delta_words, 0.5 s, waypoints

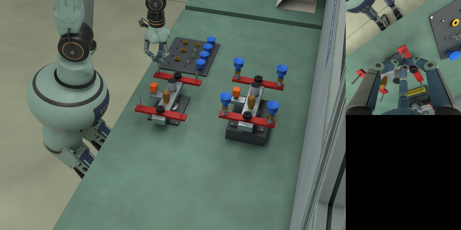R -66 1078 1542, 0 100 0, 97 0 23, 11, tips 0 -11 146, 13 8 146, -13 7 146. Base. Camera 1230, -1 66 75, 100 1 0

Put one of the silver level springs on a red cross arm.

R left 2 down 9 near 1 close 11t500511494i485491491m515491490
